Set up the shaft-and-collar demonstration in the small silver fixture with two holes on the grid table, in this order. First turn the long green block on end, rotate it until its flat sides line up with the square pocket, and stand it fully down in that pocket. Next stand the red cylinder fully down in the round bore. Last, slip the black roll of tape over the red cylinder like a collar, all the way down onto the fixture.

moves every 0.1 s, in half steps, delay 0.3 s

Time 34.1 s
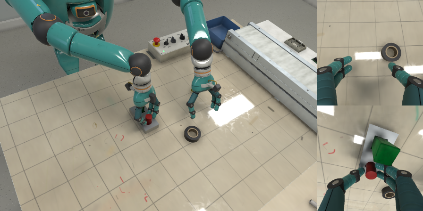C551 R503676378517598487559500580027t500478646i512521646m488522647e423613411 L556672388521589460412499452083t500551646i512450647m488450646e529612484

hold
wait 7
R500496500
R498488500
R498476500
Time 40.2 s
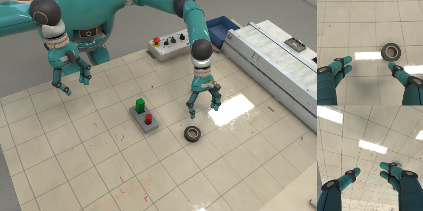C551 R444641381517598487559500580044t500469646i512530646m488530647e365611397 L556672388521589460412499452083t500551646i512450647m488450646e535625485

R500500500 L498500498
L493500493
L486500486500502500500
L481502480
L477502475500502500500
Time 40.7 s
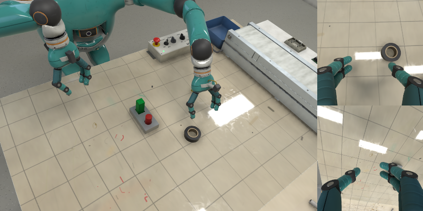C551 R444641381517598487559500580044t500469646i512530646m488530647e365611397 L555672387521589460412499452083t500551646i512450647m488450646e535625485

L470502469500504500500
L468506466500506500500
L469510463500506500500
L476514467500504500500
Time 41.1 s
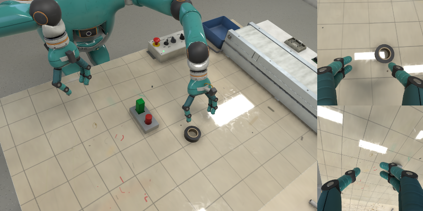C551 R444641381517598487559500580044t500469646i512530646m488530647e365611397 L551673383520589460411499454083t500551646i512450647m488450646e531626481

L483516472500504500500
L489518479500506500500
L494516487
L499512492500502498500
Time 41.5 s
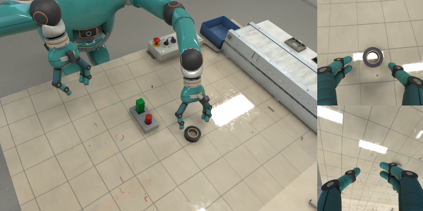C551 R444641381517598487559500580044t500469646i512530646m488530647e365611397 L545675375519589459410499457083t500551646i512450647m488450646e524628474

hold
L502502500
hold
hold
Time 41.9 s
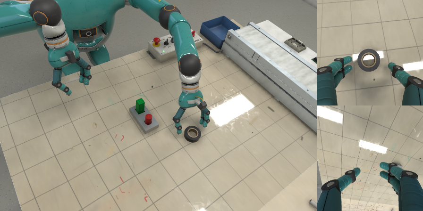C551 R444641381517598487559500580044t500469646i512530646m488530647e365611397 L543678373518589459409500460083t500551646i512450647m488450646e520630470

hold
L502502498
L502506496
L502510496
L502510496
L503510494
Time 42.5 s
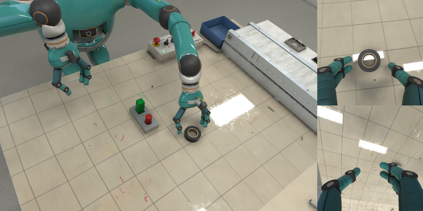C551 R444641381517598487559500580044t500469646i512530646m488530647e365611397 L544678372518589459409500459083t500551646i512450647m488450646e519630470

L503510494
L503510494
L503510496
L503510496500500502500
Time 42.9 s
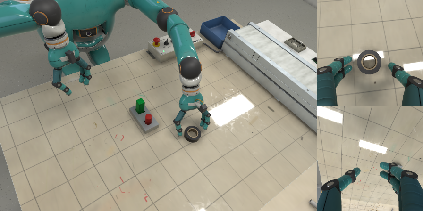C551 R444641381517598487559500580044t500469646i512530646m488530647e365611397 L544680371518589459409500460083t500551646i512450647m488450646e517632468

L502508496
L502508496
hold
L500502500
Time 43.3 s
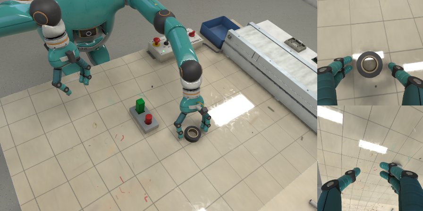C551 R444641381517598487559500580044t500469646i512530646m488530647e365611397 L545682370517589459409499460083t500551646i512450647m488450646e514634466

hold
hold
Lt500497500i500501500m500502500
Lt500494500i500505500m500505500
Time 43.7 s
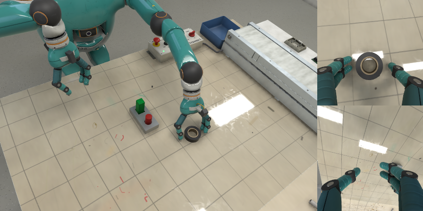C551 R444641381517598487559500580044t500469646i512530646m488530647e365611397 L545683370517590459409499460083t500551646i512450647m488450646e512635465

hold
Lt500497500i500505500m500505500
Li500505500m500505500
Li500505500m500505500
Lt500498500i500505500m500505500
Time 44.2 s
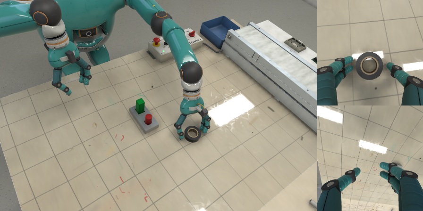C551 R444641381517598487559500580044t500469646i512530646m488530647e365611397 L545683370517590459409499460076t500546646i512454647m488453646e512635465

Lt500497500i500505500m500505500
Lt500496500i500505500m500505500
Lt500495500i500505500m500505500
Lt500495500i500505500m500505500
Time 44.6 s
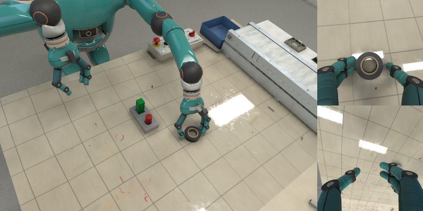C551 R444641381517598487559500580044t500469646i512530646m488530647e365611397 L545683370517590459409499460069t500545646i512459647m488458646e512635465

Lt500495500i500505500m500505500
Lt500495500i500505500m500505500
Lt500499500i500501500m500501500
Lt500495499i500503499m500503500
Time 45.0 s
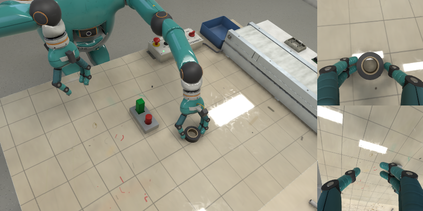C551 R444641381517598487559500580044t500469646i512530646m488530647e365611397 L545683370517590459409499460059t500540646i512465647m488464646e512635465

Lt500491498i500507498m500506499
Lt500488498i500509498m500508499
Lm500509499
Lt500488498i500509499m500510499
hold
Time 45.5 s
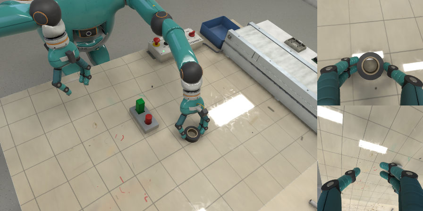C551 R444641381517598487559500580044t500469646i512530646m488530647e365611397 L545683370517590459409499460055t500538645i512467646m488465646e512635465

hold
L498494500
L496486502
L495474505
L491468505
L481462506
L473462509
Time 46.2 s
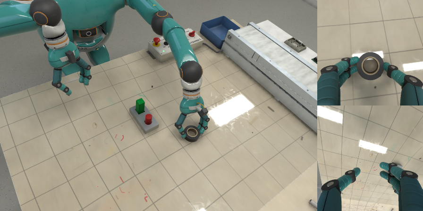C551 R444641381517598487559500580044t500469646i512530646m488530647e365611397 L545682370517590459409499460054t500537645i512467647m488466647e513634465

L467464512
L461468511
L455474511
L453476510
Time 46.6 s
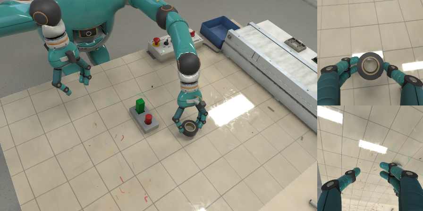C551 R444641381517598487559500580044t500469646i512530646m488530647e365611397 L541674372517589459409499459054t500537645i512467647m488466647e518629469

L453480510
L453486510
L453488508
L451490508
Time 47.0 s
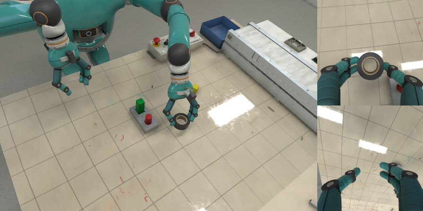C551 R444641381517598487559500580044t500469646i512530646m488530647e365611397 L532668374518589459409499460054t500537645i512467647m488466647e521623472

L451494510
L451496510
L451500510
L449504508
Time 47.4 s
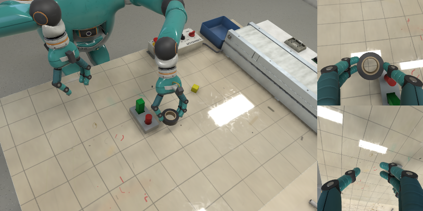C551 R444641381517598487559500580044t500469646i512530646m488530647e365611397 L521665376518589459409499459054t500537645i512467647m488466647e521620473

L457506507
L464508506
L474508505
L482506502
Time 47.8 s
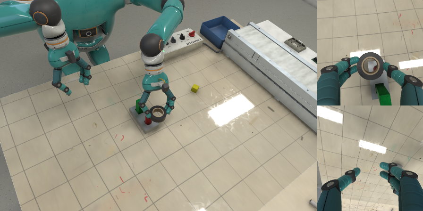C551 R444641381517598487559500580044t500469646i512530646m488530647e365611397 L510665378518589459409499459054t500537645i512467647m488466647e521619474

L490504501
hold
hold
hold
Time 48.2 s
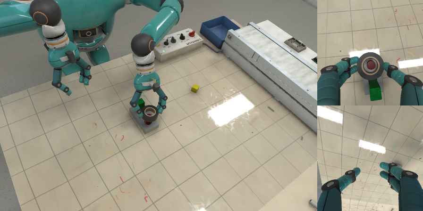C551 R444641381517598487559500580044t500469646i512530646m488530647e365611397 L504667379517589459409499459054t500537645i512467647m488466647e520619473

L500502500
L500504498
L500508498
L500512500
L500512500
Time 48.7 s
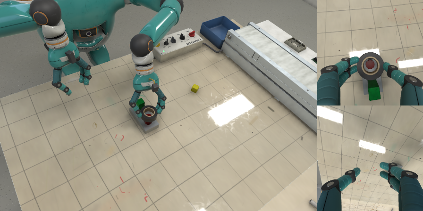C551 R444641381517598487559500580044t500469646i512530646m488530647e365611397 L504667379517590459409499460054t500537645i512467647m488466647e520619473

L500512500
L498512500
L498512500
L500510498
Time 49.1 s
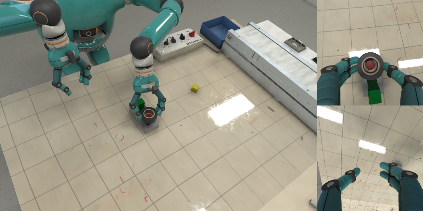C551 R444641381517598487559500580044t500469646i512530646m488530647e365611397 L504670379517590459409499460054t500537645i512467647m488466647e520620473

L500510500
L500510500
L500512500
L500512500
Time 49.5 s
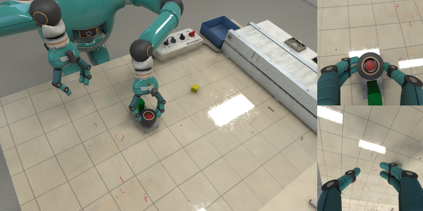C551 R444641381517598487559500580044t500469646i512530646m488530647e365611397 L504672379517590459409499460054t500537645i512467647m488466647e520621472

L500512500
L500510500
L500510500
L500508500
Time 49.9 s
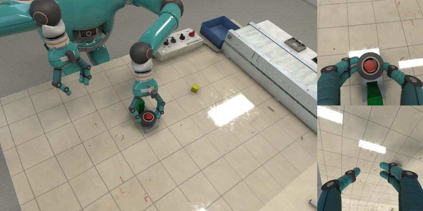C551 R444641381517598487559500580044t500469646i512530646m488530647e365611397 L503675379517590459409499460054t500537645i512467647m488466647e521622472

L500506500
L500506500
L500506500
L500504500
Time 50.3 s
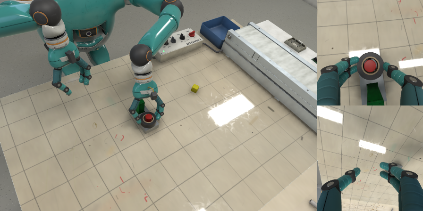C551 R444641381517598487559500580044t500469646i512530646m488530647e365611397 L503677379517590459409499460054t500537645i512467647m488466647e521623472

L500504500
L500506500
L500500500
hold
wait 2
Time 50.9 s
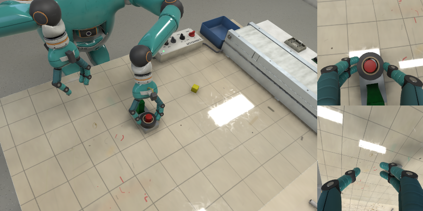C551 R444641381517598487559500580044t500469646i512530646m488530647e365611397 L503677379518589459409499460054t500537645i512467647m488466647e521624472

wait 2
Lt500493499i500505499m500506499
Lt500499500i500501500m500501500
Lt500501500i500499500m500499500
Lt500502500i500497500m500497500
Lt500503500i500496500m500496500
Lt500506500i500492500m500493500
Lt500514500i500485500m500486500
Lt500516500i500482500m500483500
Lt500511500
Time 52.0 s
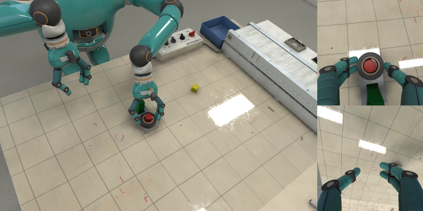C551 R444641381517598487559500580044t500469646i512530646m488530647e365611397 L503677379517590459409499460061t500541645i512463647m488462647e521624472

hold
hold
hold
hold
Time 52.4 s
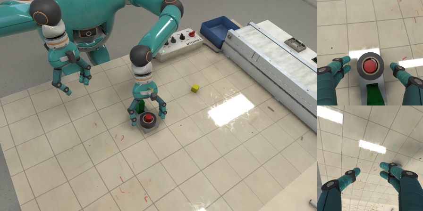C551 R444641381517598487559500580044t500469646i512530646m488530647e365611397 L503677379517590459409499460093t500556646i512446647m488446647e521624472

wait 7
L500496500
L500486500
L500472500
L500460502
L500448504
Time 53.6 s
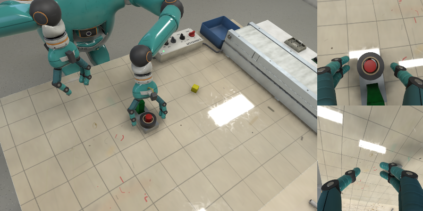C551 R444641381517598487559500580044t500469646i512530646m488530647e365611397 L503677379517590459409499460095t500556646i512445647m488445647e521624472

L501434506
L503426510
L508428519
L514432529
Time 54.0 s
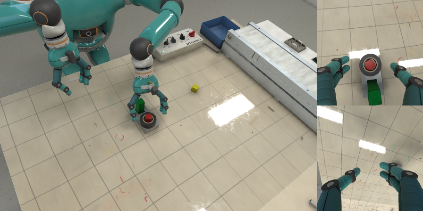C551 R444641381517598487559500580044t500469646i512530646m488530647e365611397 L504669379517589459409499460095t500556646i512445647m488445647e520620473

L517440540
L522450550
L527458557
L529468561
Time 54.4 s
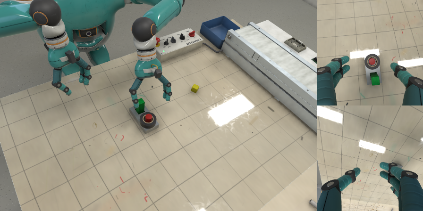C551 R444641381517598487559500580044t500469646i512530646m488530647e365611397 L505653383517589459409499460095t500556646i512445647m488445647e521612476

L532474563
L534478564
L534482568
L534488564e534490562
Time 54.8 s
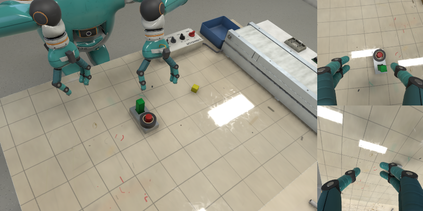C551 R444641381517598487559500580044t500469646i512530646m488530647e365611397 L511644395517589459409499460095t500556646i512445647m488445647e529608486

L529492555
L521494544
L516496532
L511496521
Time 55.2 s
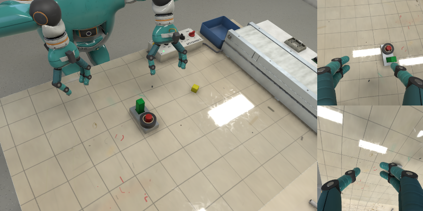C551 R444641381517598487559500580044t500469646i512530646m488530647e365611397 L518640410517589458409499460095t500556646i512445647m488445647e538606500

hold
hold
hold
hold
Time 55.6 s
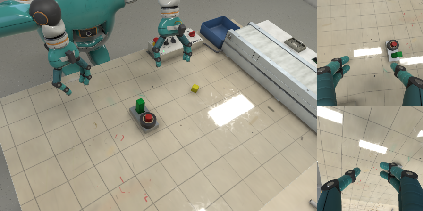C551 R444641381517598487559500580044t500469646i512530646m488530647e365611397 L522639417517589459409499460095t500556646i512445647m488445647e541606507

hold
L500500500
hold
hold
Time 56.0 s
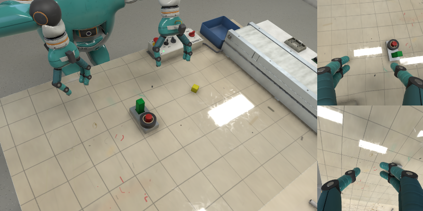C551 R444641381517598487559500580044t500469646i512530646m488530647e365611397 L522638417517590459409499460095t500556646i512445647m488445647e541606507

hold
hold
hold
hold
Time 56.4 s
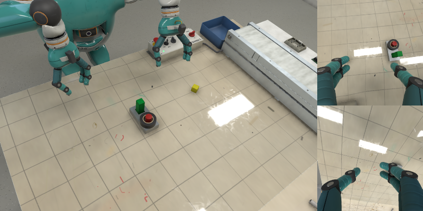C551 R444641381517598487559500580044t500469646i512530646m488530647e365611397 L522638417517590459409499460095t500556646i512445647m488445647e541606507

done
